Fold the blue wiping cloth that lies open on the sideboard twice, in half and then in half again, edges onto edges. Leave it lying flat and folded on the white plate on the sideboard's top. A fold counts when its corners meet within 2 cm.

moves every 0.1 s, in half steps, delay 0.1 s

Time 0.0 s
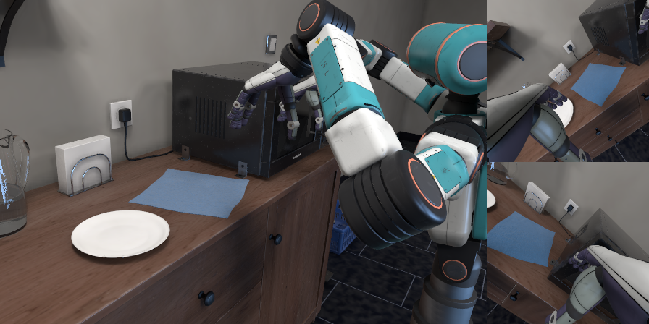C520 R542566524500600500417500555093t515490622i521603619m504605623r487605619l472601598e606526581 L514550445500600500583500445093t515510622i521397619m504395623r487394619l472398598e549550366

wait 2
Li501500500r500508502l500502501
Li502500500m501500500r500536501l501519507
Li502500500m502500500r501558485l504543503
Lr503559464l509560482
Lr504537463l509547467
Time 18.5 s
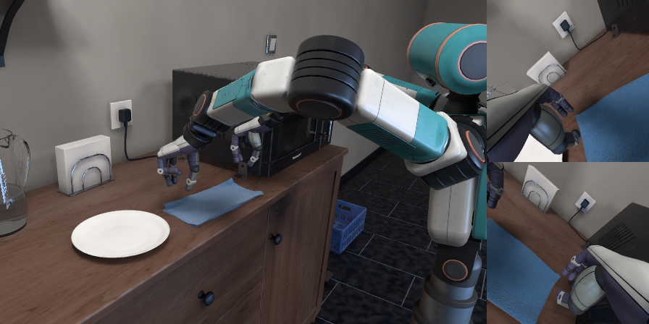C520 R508594520498600501420498559026t515527622i524568623m506568623r491532579l482532571e585541565 L468596478500600500587500450033t515476622i524429623m506429623r491469578l482468570e531520400

R543476478502492503500 L505496494500466500500
R545476481503492505500 L504496495498466501500
R544476480503490505500 L503496498498466501500
R543478481502490503500 L503496498500466500500
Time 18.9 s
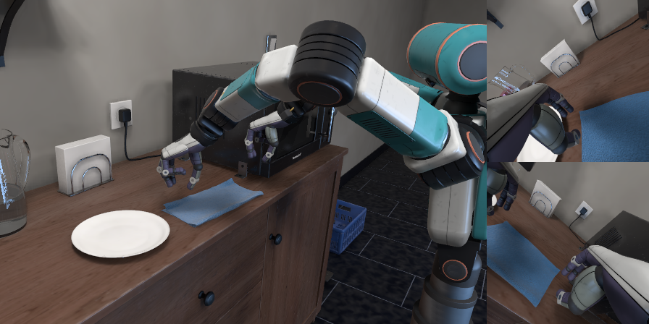C520 R517588515494600503416493554026t515527622i524568623m506568623r491532579l482532571e588537568 L468595477500600500597500475033t515476622i524429623m506429623r491469578l482468570e532515404

R542478483502492503500 L505498497500464500500
R542478483502492503500 L505498497500466500500e492502517
R537478490501490504500 L504498499500466500500e489510515
R530478499502490503500 L503502498500466500500e489508520
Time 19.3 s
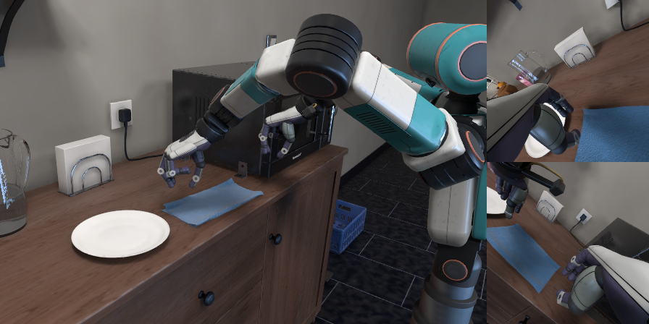C520 R527583511489599504412489547026t515527622i524568623m506568623r491532579l482532571e593532572 L469595476500600500600500505033t515476622i524429623m506429623r491469578l482468570e530514410

R527482508503490505500 L503502498500466500500e487510521
R525482512503490505500 L503504498500466500500e485516517
R522480511503490505500 L503502498500466500500e484518518
R522482511502490506500 L505504497500466500500e486514522
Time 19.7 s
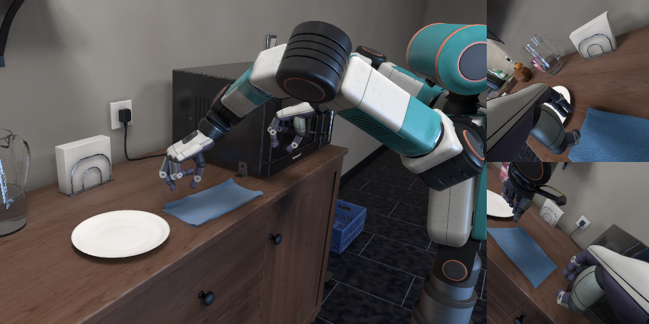C520 R531579513486599505410485540026t515527622i524568623m506568623r491532579l482532571e596531575 L470596476500600500596500528033t515476622i524429623m506429623r491469578l482468570e528516413

R523482513502490506500 L503504498500466500500e487512523
R523482513503490505500 L503504498500466500500e486516522
R523482513503490505500 L503502498500466500500e487514523
R523482513503490505500 L503504498499464498500
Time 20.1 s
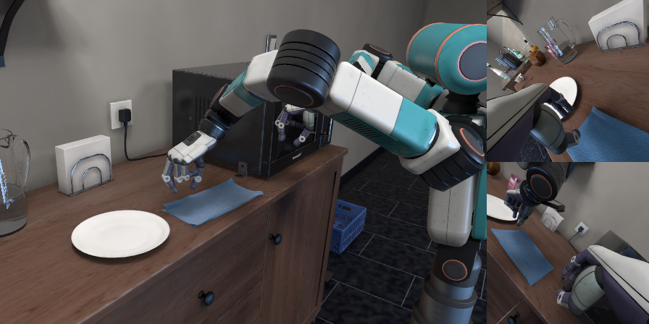C520 R536575516481598506408480533026t515527622i524568623m506568623r491532579l482532571e603529580 L470597475500600500585500552033t515476622i524429623m506429623r491469578l482468570e525519417

R523482513502490503500 L503504498499466498500
R520484511501490504500 L503502498500472500500e493508522
R517488508501492504500 L505502497500476500500e491516511
R514490507502494503500 L503502498498480501500e491516508
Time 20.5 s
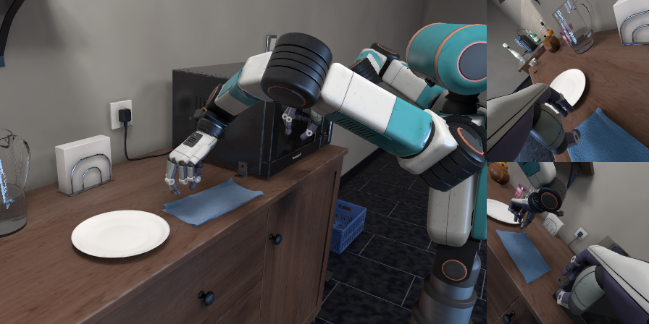C520 R540572519477597506406476525026t515527622i524568623m506568623r491532579l482532571e610529585 L471597475500600500570500571033t515476622i524429623m506429623r491469578l482468570e523520423

R511492505 L502500499500486500500
R507494503501496502500 L502500499500490500500
L500500500500494500500
R501498502
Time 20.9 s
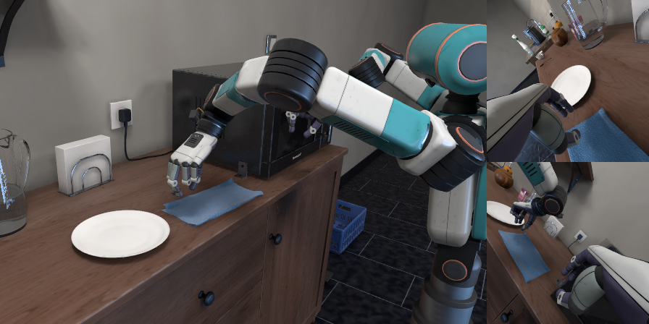C520 R542570520475597506406474522026t515527622i524568623m506568623r491532579l482532571e613529587 L471598474500600500562500578033t515476622i524429623m506429623r491469578l482468570e522522424

hold
L502498499
hold
L502508499
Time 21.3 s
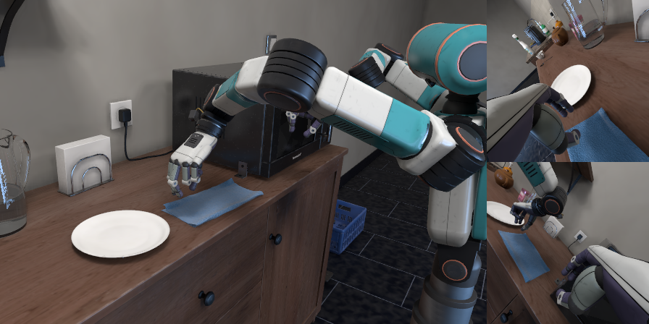C520 R542570520475597506406474522026t515527622i524568623m506568623r491532579l482532571e614529587 L471598474500600500562500578033t515476622i524429623m506429623r491469578l482468570e522522425

L500524500
L500540500
L500550500
L503548501
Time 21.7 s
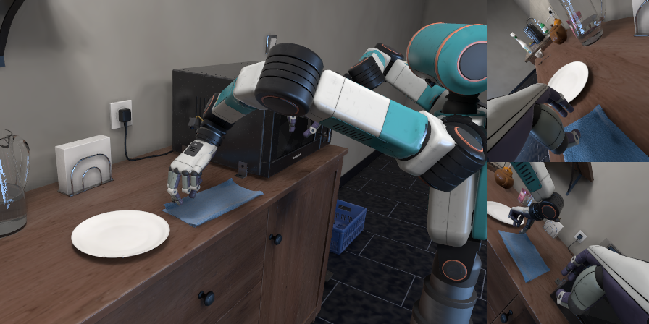C520 R542570520475597506406474522026t515527622i524568623m506568623r491532579l482532571e614529587 L471605474500600500562500578033t515476622i524429623m506429623r491469578l482468570e521524426

L502540499500498500500
L502530499
L500520500e494516499
L500510500
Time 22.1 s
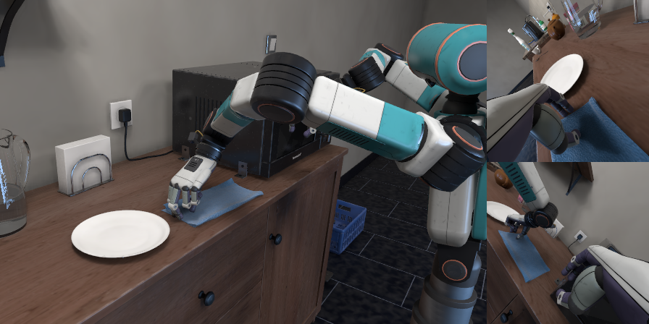C520 R542570520475597506406474522026t515527622i524568623m506568623r491532579l482532571e614529587 L471613474500600500561500579033t515476622i524429623m506429623r491469578l482468570e519528428

hold
Lt501500500i500498500
Lt501495499i499500500m500502499r500500498l501500499
L502506499t501490498i499503500m500504499r500501496l501501496
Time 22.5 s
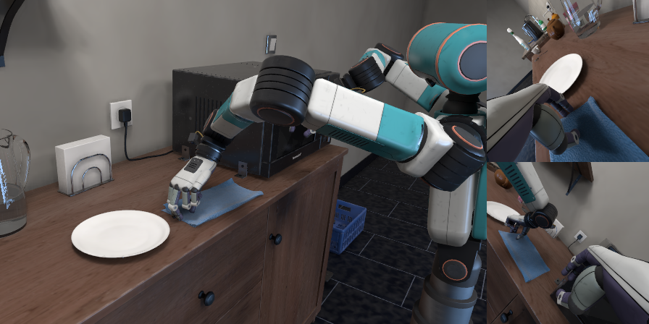C520 R542570520475597506406474522026t515527622i524568623m506568623r491532579l482532571e614529587 L471613475500600500562500579032t514476621i524428623m506429622r491469578l482468570e519530427

Lt502489498i499505500m500505499l502501496
Lr500501496l502501496
Lt501497500i500502500r500501496l502500496
Lr500501496l501501496
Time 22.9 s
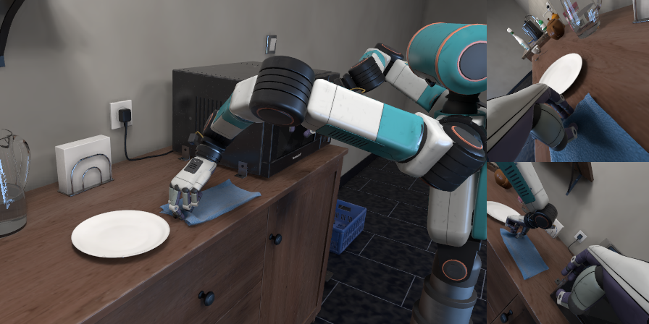C520 R542570520475597506406474522026t515527622i524568623m506568623r491532579l482532571e614529587 L471613475500600500561500579018t516465619i523432623m506433621r491470574l483469565e519530428

Lt500502501m500501501r500501496l501500496
Lt499503501m500500501r500501496
Lt500500501i500502499m500502500r500500497l501500500
Lt500495499i500504499m500504499r500500497l501500500
L503504501t500494499i500504500r500500496l501500498
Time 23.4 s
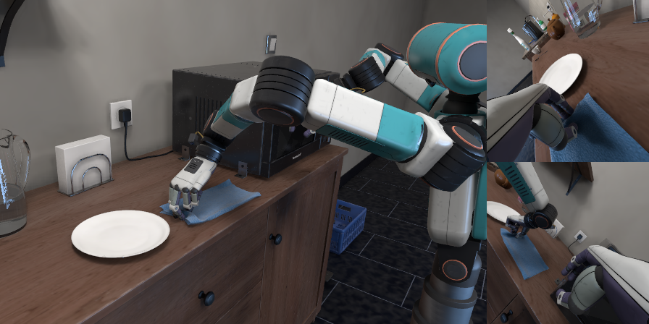C520 R542570520475597506406474522026t515527622i524568623m506568623r491532579l482532571e614529587 L471613475500600500561500579017t516466620i523433622m506434622r492471569l483469561e519530428

L503502501i500503500m500503499
L504502502t500497499i500503500m500503500r500500496l500500498
Lt500497500m500503500r500500496
L504502502i500504500l500500499
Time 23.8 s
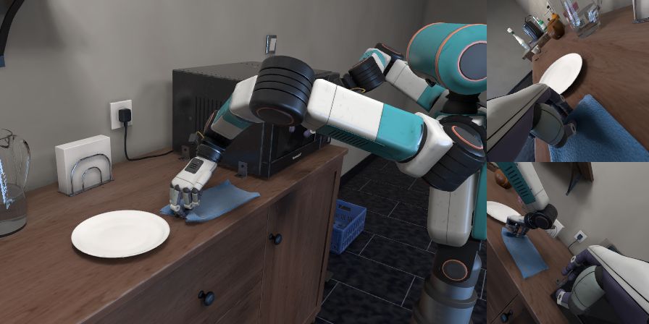C520 R542570520475597506406474522026t515527622i524568623m506568623r491532579l482532571e614529587 L472614475500600500561500579008t516460619i523436622m506439621r492471567l483469558e519530428

L504502502t500497499i500504499m500502499
L504502502t500497499i500505499m500503499
L502502503t500497499
L503502505
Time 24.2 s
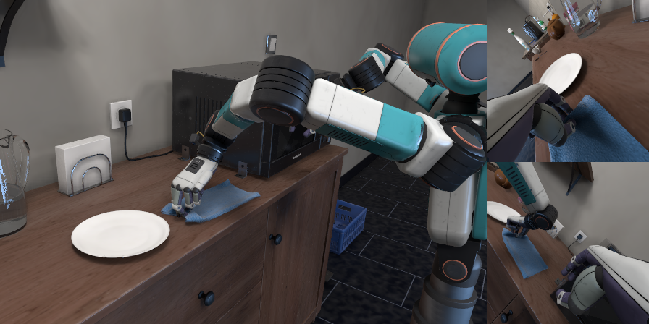C520 R542570520475597506406474522026t515527622i524568623m506568623r491532579l482532571e614529587 L472614475500600500561500579003t516458618i523439622m506441621r492471565l483469557e519530428

hold
L504502502
L505502504t500497499
Li499503499
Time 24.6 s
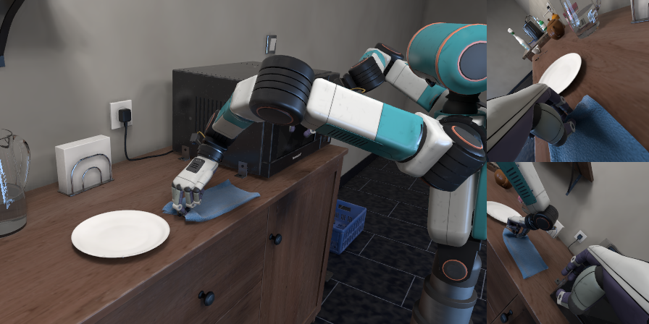C520 R542570520475597506406474522026t515527622i524568623m506568623r491532579l482532571e614529587 L472614476500600500561500579002t516457619i523440622m506442621r492471564l483469557e519530429

Lm500502500
hold
Li500503500r500500498
hold
Lm499503499
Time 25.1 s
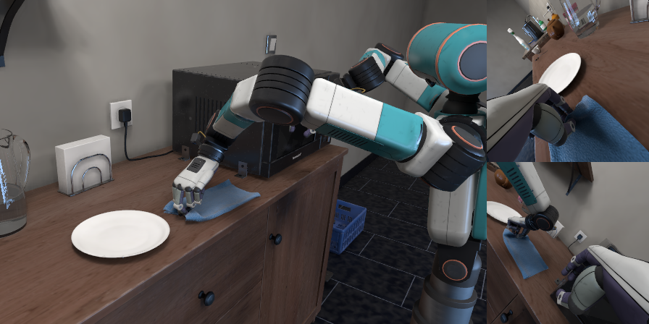C520 R542570520475597506406474522026t515527622i524568623m506568623r491532579l482532571e614529587 L473614476500600500561500579001t516457619i523440622m507442621r492471564l483469557e519530429

L503500501t500496499i500503499
L503492501t500495499i500504499m500504499
L503482501
L501472502
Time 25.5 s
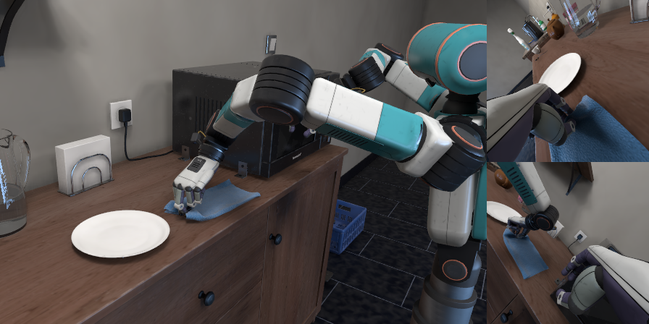C520 R542570520475597506406474522026t515527622i524568623m506568623r491532579l482532571e614529587 L473613476500600500561500579001t516458619i523441622m506442621r492472564l483469557e519529429

L501466502i499503499
L501468502t500494498i499504499m499504499
L503474501
L502486499
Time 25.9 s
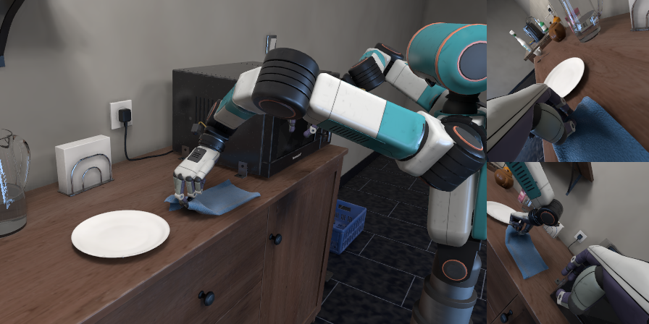C520 R542570520475597506406474522026t515527622i524568623m506568623r491532579l482532571e614529587 L473607477500600500562500579000t516458620i523442622m506443621r492472564l483469556e520526428

L500494500t500493498m500504499
Lt500493497i499504499
Lt500492497
Li499505499m500504499
Lm500504498
hold
L501500502m500505498
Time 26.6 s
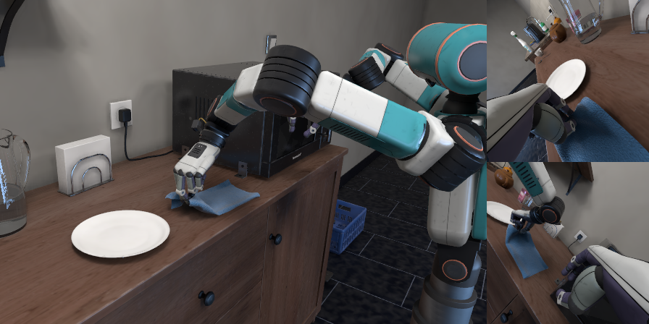C520 R542570520475597506406474522026t515527622i524568623m506568623r491532579l482532571e614529587 L473605477500600500561500579000t516458620i523443622m506445622r492472564l483469556e520525428

hold
hold
hold
L494492492
L486486483500502500500
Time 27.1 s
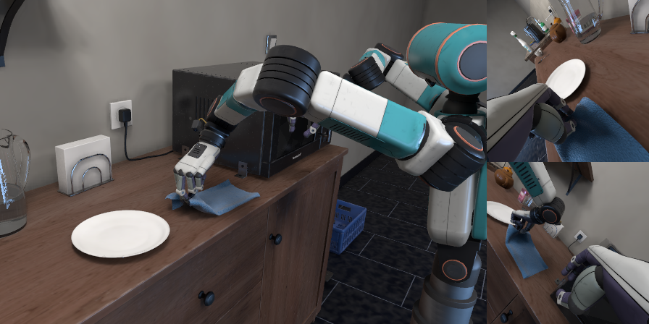C520 R542570520475597506406474522026t515527622i524568623m506568623r491532579l482532571e614529587 L473605477500600500561500579000t516458620i523443622m506445622r492472564l483469556e520525428

L476480473
L469478465500502500500
L462478458
L456480450501502502500
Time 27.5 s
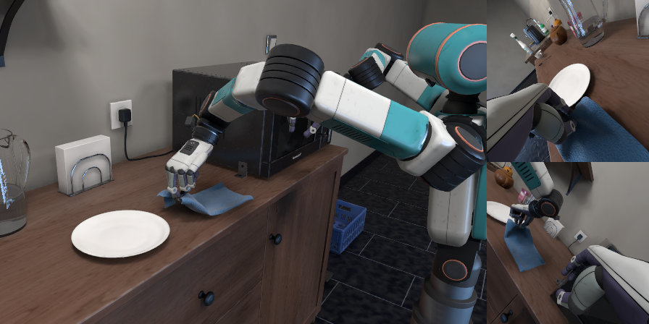C520 R542570520475597506406474522026t515527622i524568623m506568623r491532579l482532571e614529587 L468601472500600500563500578000t516458620i523443622m506445622r492472564l483469556e521525424

L451488446501504502500
L451494446
L451496446498502501500
L448498446498502501500
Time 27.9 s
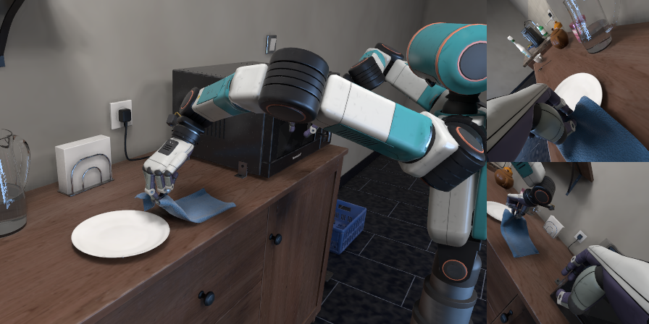C520 R542570520475597506406474522026t515527622i524568623m506568623r491532579l482532571e614529587 L458599460500600500564500577000t516458620i523443622m506445622r492472564l483469556e522526416

L450498444500502500500
L451498446
L450496447498502501500
L450494447498502501500
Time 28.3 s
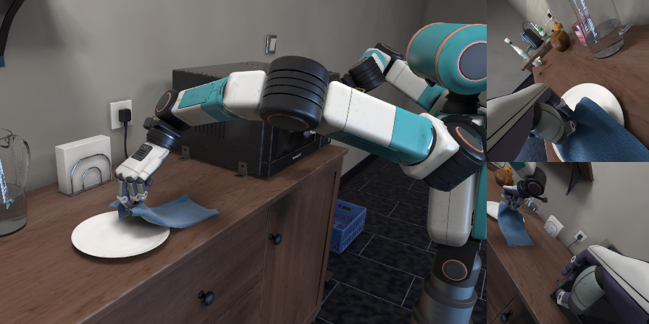C520 R542570520475597506406474522026t515527622i524568623m506568623r491532579l482532571e614529587 L446598448500600500565500576000t516458620i523443622m506445622r492472564l483469556e522528413

L450488447501502502500
L452482448501502502500
L455478451
L457476454498502501500
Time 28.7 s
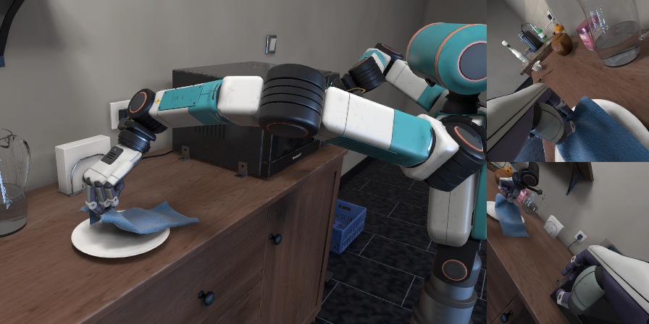C520 R542570520475597506406474522026t515527622i524568623m506568623r491532579l482532571e614529587 L435596436500600500566500575000t516458620i523443622m506445622r492472564l483469556e521531412

L461476461
L467480466
L476486475501502502500
L485490481
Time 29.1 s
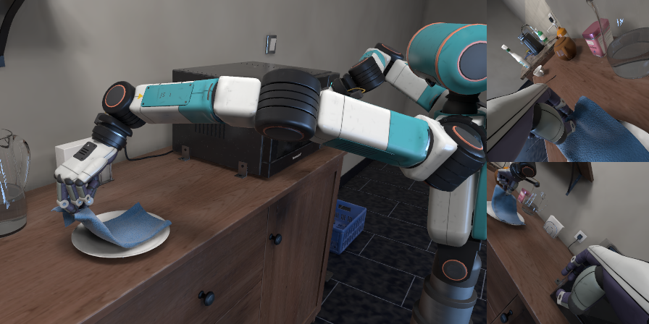C520 R542570520475597506406474522026t515527622i524568623m506568623r491532579l482532571e614529587 L426591427500600500567500574000t516458620i523443622m506445622r492472564l483469556e520533414

L492494488
hold
hold
hold
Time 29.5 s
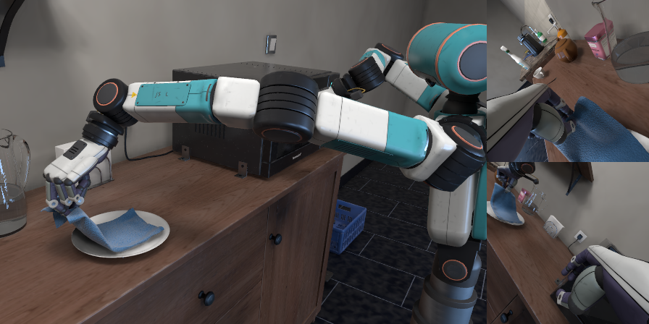C520 R542570520475597506406474522026t515527622i524568623m506568623r491532579l482532571e614529587 L424590425500600500568500573000t516458620i523443622m506445622r492472564l483469556e519534415

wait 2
L498498494
L497498488
L495498486
L495500489
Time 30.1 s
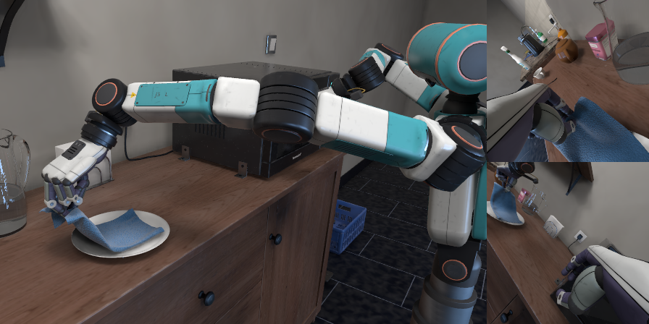C520 R542570520475597506406474522026t515527622i524568623m506568623r491532579l482532571e614529587 L424590424500600500568500574000t516458620i523443622m506445622r492472564l483469556e519534415

L498500494
hold
hold
hold
L500498500
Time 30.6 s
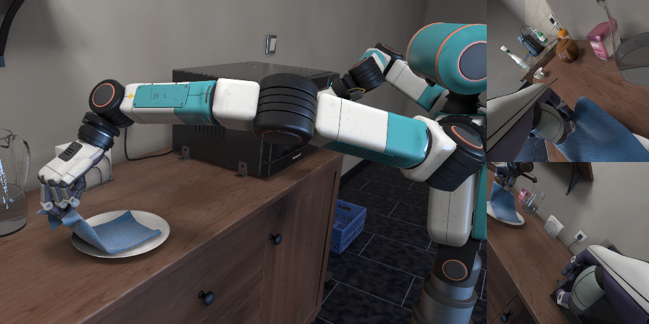C520 R542570520475597506406474522026t515527622i524568623m506568623r491532579l482532571e614529587 L423590422500600500568500574000t516458620i523443622m506445622r492472564l483469556e519535415

hold
L502498503498500501500
L512498514495498503500
L522496529493496507500
L529498543490496510500
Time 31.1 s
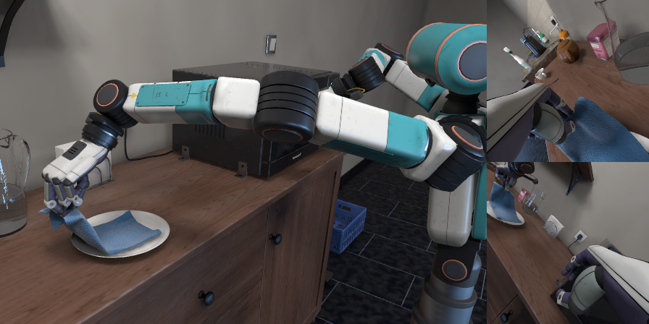C520 R542570520475597506406474522026t515527622i524568623m506568623r491532579l482532571e614529587 L424590424498600498567503574000t516458620i523443622m506445622r492472564l483469556e520534415

L534504550488496511500e503488501
L537512550490496510500e502490503
L537518547490498507500
L535524544493498505500
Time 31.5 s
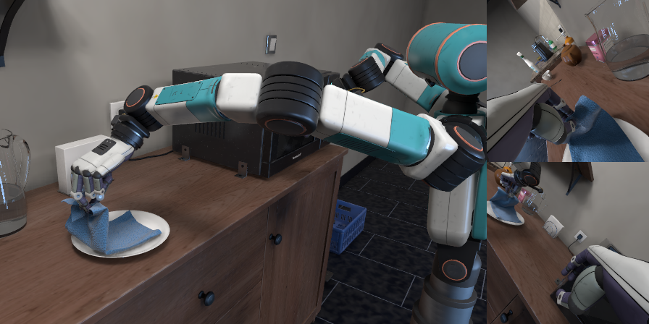C520 R542570520475597506406474522026t515527622i524568623m506568623r491532579l482532571e614529587 L431592435490599489564515575000t516458620i523443622m507445622r492472564l483469556e521530414

L533534541
L530540537
L528540534500500500500
L527534532
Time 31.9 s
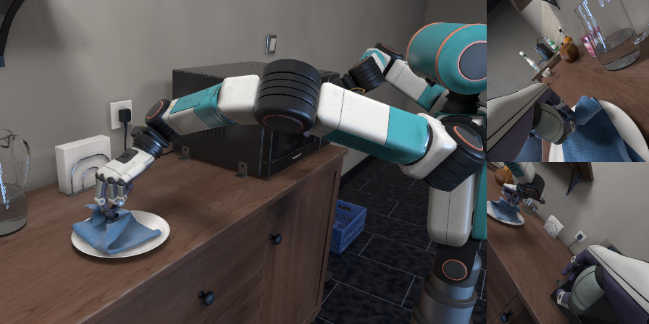C520 R542570520475597506406474522026t515527622i524568623m506568623r491532579l482532571e614529587 L438599443489598487563517576000t516458620i523443622m507445622r492472564l483469556e520530417

L525530526
L517522518
L510514510
hold
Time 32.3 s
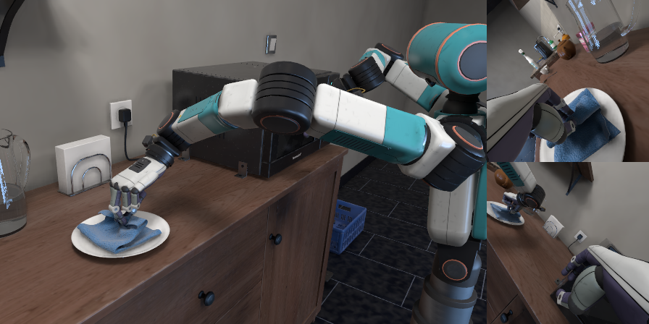C520 R542570520475597506406474522026t515527622i524568623m506568623r491532579l482532571e614529587 L443605449489598487563518575000t516458620i523443622m507445622r492472564l483469556e519531420

L503500501
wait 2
Li500504499m499504498
Lt500499499i500499500m500498499r500500503l501500503
Lt499511501i501491501m500489501r499498510l500500509
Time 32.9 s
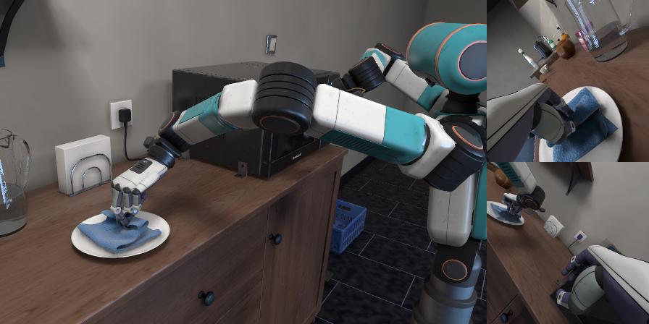C520 R542570520475597506406474522026t515527622i524568623m506568623r491532579l482532571e614529587 L443606449489598487563517575000t516458620i523443622m506445622r492472564l483469557e519532420

Lt499518501i500486501m500484501l500500511
Lt499517502i500488501l499498510
Li500493500r500499503
Lr500499503
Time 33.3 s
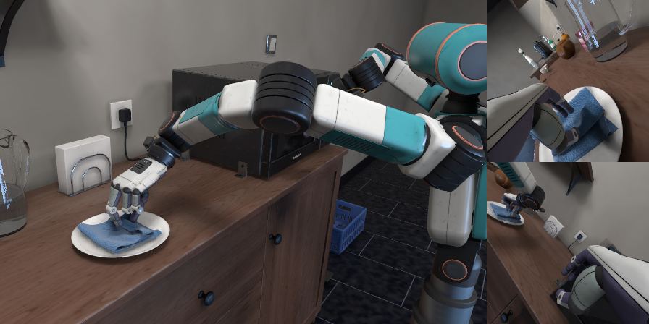C520 R542570520475597506406474522026t515527622i524568623m506568623r491532579l482532571e614529587 L443606449489598487563517575030t515474622i523430623m506429623r491469575l482469568e519532420

hold
Ll501500502
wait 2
L499500498505500497500
L497502495509500492500
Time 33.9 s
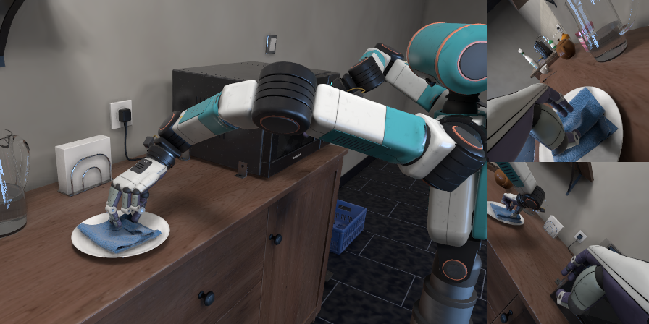C520 R542570520475597506406474522026t515527622i524568623m506568623r491532579l482532571e614529587 L443606449490599488563515576034t515477622i524428623m506428623r491468578l482468571e519532420

L495504493512500489500
L495504493515500487500
L497502495515500487500
L500502500515500487500
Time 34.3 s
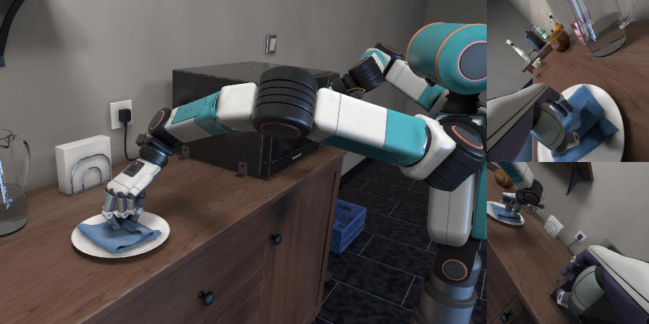C520 R542570520475597506406474522026t515527622i524568623m506568623r491532579l482532571e614529587 L442607448498600497564503577034t515477622i524428623m506428623r491468578l482468571e519533418

L511502512515500487500
L520500523514500488500
L530498533512500492500
L534492540508502494500
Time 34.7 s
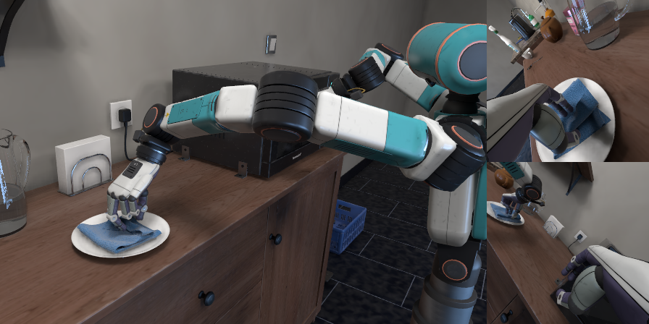C520 R542570520475597506406474522026t515527622i524568623m506568623r491532579l482532571e614529587 L445608452507599508564489576034t515477622i524428623m506428623r491468578l482468571e519534416

L535486541
L533478538502502499500
L529466531498506501500
L521454524495508503500
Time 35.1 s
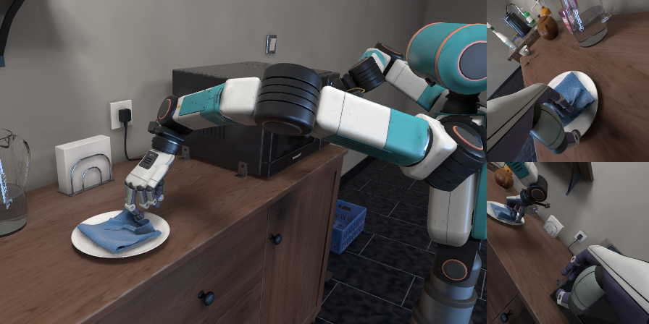C520 R542570520475597506406474522026t515527622i524568623m506568623r491532579l482532571e614529587 L453604461509599511565486575034t515477622i524428623m506428623r491468578l482468571e520531416

L519450521495510506500
L518448519495510506500
L516448520493510505500
L516448520493510505500e508480504
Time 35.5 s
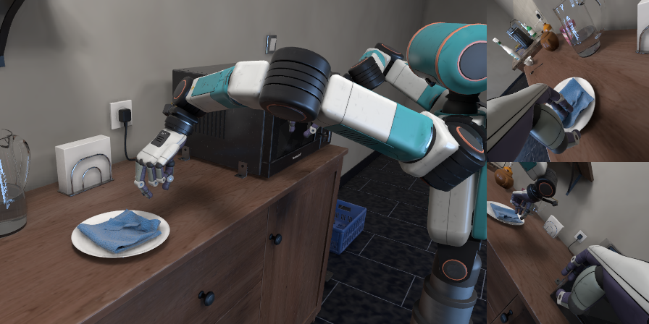C520 R542570520475597506406474522026t515527622i524568623m506568623r491532579l482532571e614529587 L457593465505600506571492570034t515477622i524428623m506428623r491468578l482468571e522525416

L518450519495510506500
L516454516495508506500
L513464513495506503500
L508476509497504502500
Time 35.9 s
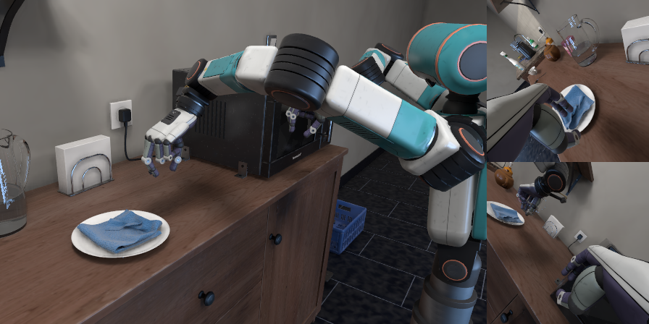C520 R542570520475597506406474522026t515527622i524568623m506568623r491532579l482532571e614529587 L460582469501600501576499565034t515477622i524428623m506428623r491468578l482468571e524520417

L503488505
hold
hold
L499500498
L496506491502496499500
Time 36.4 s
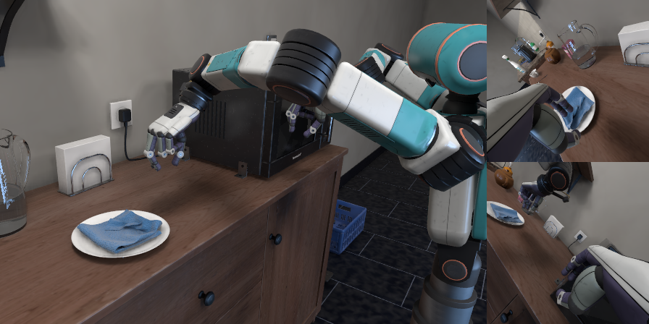C520 R542570520475597506406474522026t515527622i524568623m506568623r491532579l482532571e614529587 L461580470500600500576500564034t515477622i524428623m506428623r491468578l482468571e525518418

L489514481503490498500
L484520472507484495500
L482524466508482494500
L480528463508480494500
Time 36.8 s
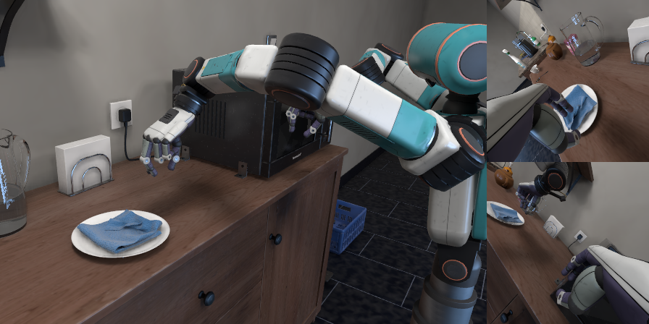C520 R542570520475597506406474522026t515527622i524568623m506568623r491532579l482532571e614529587 L458583467502600503572497570034t515477622i524428623m506428623r491468578l482468571e524520417

L477530460508476494500
L476530461510476493500
L477530460510478493500
L477530460510476493500
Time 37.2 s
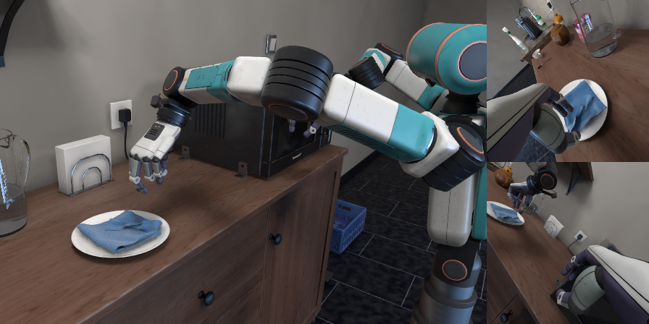C520 R542570520475597506406474522026t515527622i524568623m506568623r491532579l482532571e614529587 L454590458506599510558488580034t515477622i524428623m506428623r491468578l482468571e523525415

L477532460508476494500
L480540467510480493500
L486546473510484493500
L494546485508490494500
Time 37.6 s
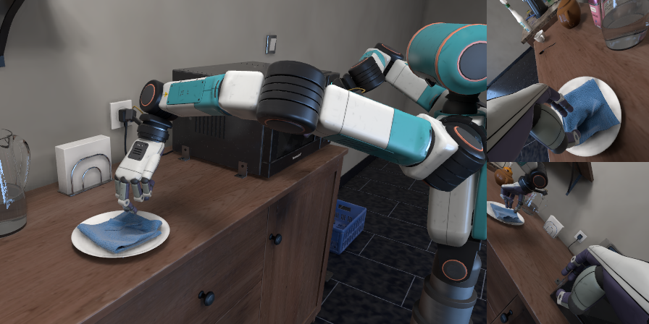C520 R542570520475597506406474522026t515527622i524568623m506568623r491532579l482532571e614529587 L449598450509598519543479588034t515477622i524428623m506428623r491468578l482468571e521531414

L501540497506496498500
L502528503504500499500
L502518503
L503508508502500499500
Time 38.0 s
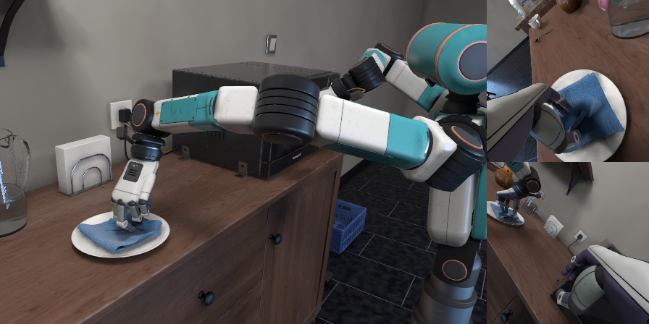C520 R542570520475597506406474522026t515527622i524568623m506568623r491532579l482532571e614529587 L448607449511596525538473588034t515477622i524428623m506428623r491468578l482468571e519535414

L505502514502500499500
L504498519502500499500
L503498522502500499500
L500498522504500499500
